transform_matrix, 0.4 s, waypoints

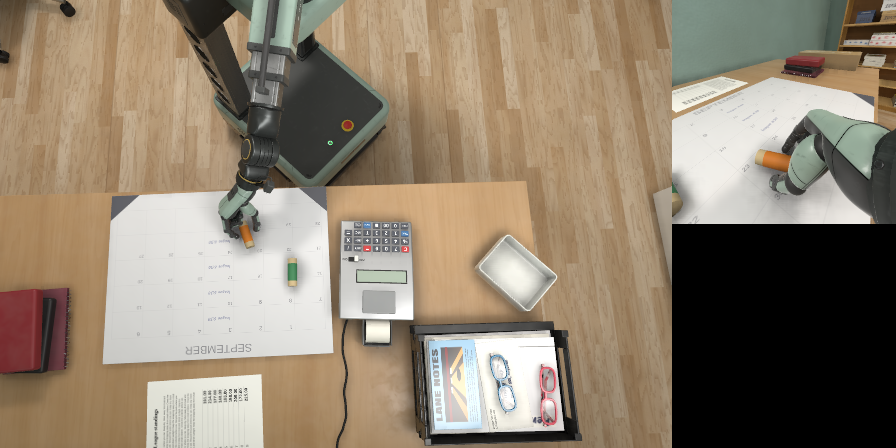R 359 -519 772, 51 -24 -83, -44 -90 0, 23, tips 15 20 124, 15 73 125, 7 44 74, -10 40 66. Camera 689 -527 1943, -14 15 -98, 73 69 0
matrix: 0.743 -0.438 0.506 0.359 -0.364 -0.899 -0.243 -0.519 0.561 -0.003 -0.827 0.772; gripper: 0.023; thumb: 0.015 0.020 0.124; index: 0.015 0.073 0.125; middle: 0.007 0.044 0.074; ring: -0.010 0.040 0.066

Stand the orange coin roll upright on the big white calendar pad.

matrix: 0.746 -0.430 0.509 0.358 -0.357 -0.903 -0.239 -0.519 0.562 -0.004 -0.827 0.771; gripper: 0.014; thumb: 0.015 0.028 0.125; index: 0.015 0.068 0.125; ring: -0.010 0.040 0.067
